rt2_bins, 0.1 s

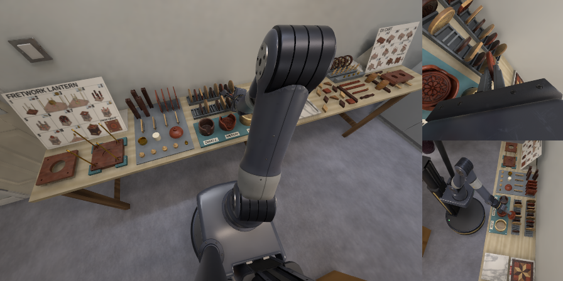R 590 -109 964, 85 -12 -51, 46 -29 84, 8. Base. Head -12 57. Camera 9 139 1486, 53 -11 -84, -20 -98 0

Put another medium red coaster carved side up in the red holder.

0 116 133 126 119 123 138 255 128 128 128 128 128
